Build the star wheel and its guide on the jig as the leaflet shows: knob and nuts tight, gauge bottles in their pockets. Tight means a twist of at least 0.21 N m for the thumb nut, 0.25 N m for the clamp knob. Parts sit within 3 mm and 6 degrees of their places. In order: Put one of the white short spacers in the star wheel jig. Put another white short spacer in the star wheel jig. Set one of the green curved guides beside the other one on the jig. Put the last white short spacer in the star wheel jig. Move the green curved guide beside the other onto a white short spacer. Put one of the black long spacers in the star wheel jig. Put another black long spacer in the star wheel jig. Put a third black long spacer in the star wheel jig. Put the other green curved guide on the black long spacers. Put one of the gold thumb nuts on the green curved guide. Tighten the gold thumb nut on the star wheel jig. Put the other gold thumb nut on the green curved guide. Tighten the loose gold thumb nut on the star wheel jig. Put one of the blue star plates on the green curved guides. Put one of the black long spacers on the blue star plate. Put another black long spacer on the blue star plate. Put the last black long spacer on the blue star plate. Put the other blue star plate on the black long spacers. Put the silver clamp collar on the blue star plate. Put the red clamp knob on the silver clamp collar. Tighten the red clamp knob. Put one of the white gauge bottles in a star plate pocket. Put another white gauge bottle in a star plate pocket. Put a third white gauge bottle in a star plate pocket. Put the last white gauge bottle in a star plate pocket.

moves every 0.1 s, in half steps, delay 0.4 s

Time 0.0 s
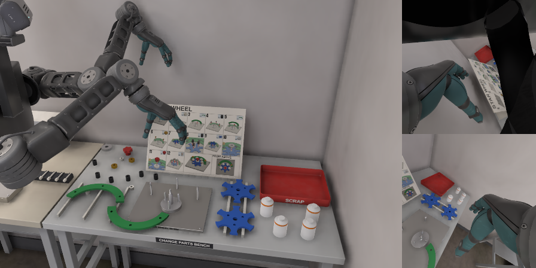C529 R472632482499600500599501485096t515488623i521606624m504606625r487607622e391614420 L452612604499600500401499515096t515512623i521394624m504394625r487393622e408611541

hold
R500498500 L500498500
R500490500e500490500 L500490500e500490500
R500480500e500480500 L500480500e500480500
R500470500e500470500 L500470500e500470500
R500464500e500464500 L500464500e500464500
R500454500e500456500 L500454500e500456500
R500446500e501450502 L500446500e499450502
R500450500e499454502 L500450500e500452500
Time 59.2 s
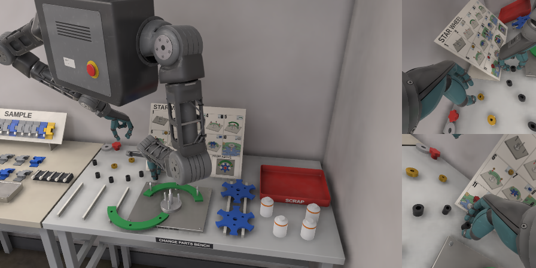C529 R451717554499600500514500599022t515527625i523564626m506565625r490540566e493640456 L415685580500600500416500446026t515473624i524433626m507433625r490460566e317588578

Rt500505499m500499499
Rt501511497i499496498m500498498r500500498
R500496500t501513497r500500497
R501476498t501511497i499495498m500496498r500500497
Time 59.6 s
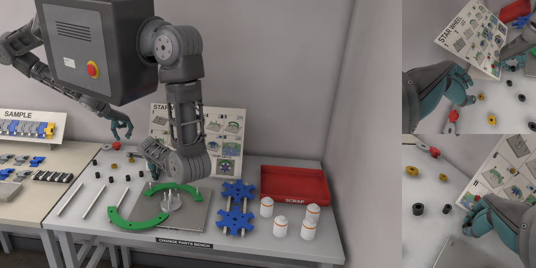C529 R451718554499600500514500599012t515531625i524558627m506560626r490540566e492640456 L415685580500600500416500446026t515473624i524433626m507433625r490460566e317588578

R506454495r500500497
R522438482i499494498r500500497
R539432466r500500497
R565444444e566472440
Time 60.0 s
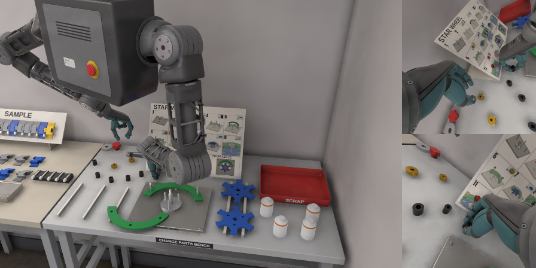C529 R451717554499600500514500599011t515533625i524558626m506560625r490540564e492640456 L415685580500600500416500446026t515473624i524433626m507433625r490460566e317588578

R578462434t502510497m499495498r500501497e578460434
R578480434t502512496i498493498e571454436
R567492443m500494498r500501498e558456446
R550500459500502500500i498492497m500495498r500501498e543466463
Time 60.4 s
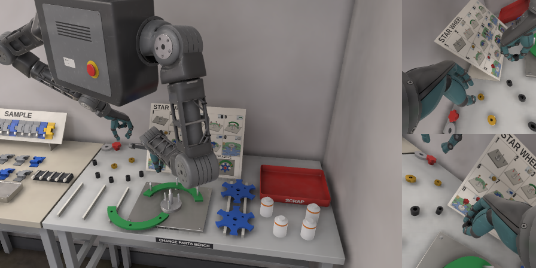C529 R456704549499600500514500599010t515533625i524558626m507560625r490540560e498637449 L415685580500600500416500446026t515473624i524433626m507433625r490460566e317588578

R533504472
R517504486r500501499
hold
hold
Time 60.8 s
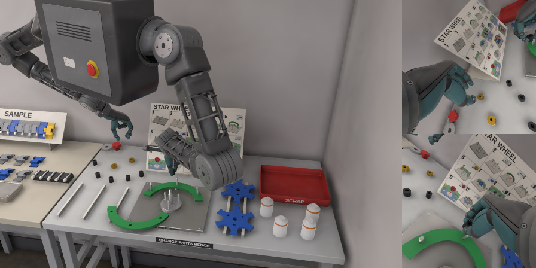C529 R472700536499600500514500599010t515534624i524558626m506560625r490541557e512629436 L415685580500600500416500446026t515473624i524433626m507433625r490460566e317588578

hold
R500504500502500501500
R499508498
R499510498503500503500
R498510499
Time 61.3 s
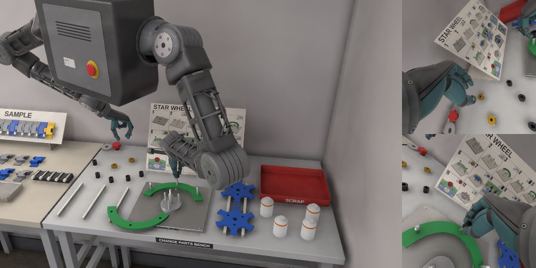C529 R475701533499600500515500599010t515534624i524558626m506559625r490542556e516626433 L415685580500600500416500446026t515473624i524433626m507433625r490460566e317588578

R500512500
R498512499
R500508500
R500504500
